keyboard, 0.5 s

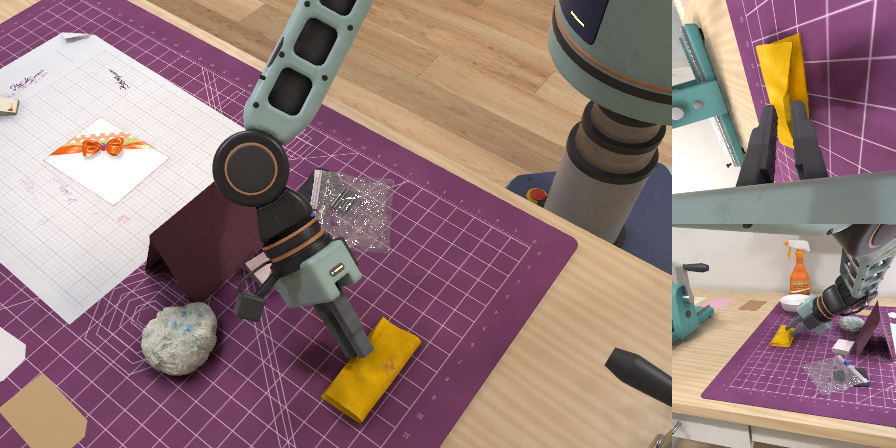R 27 664 334, 49 63 -60, -53 76 37, 13. Camera 681, 0 79 61, 100 0 0

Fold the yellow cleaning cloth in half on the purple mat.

> a21 r33 w20 i6 j9 z7
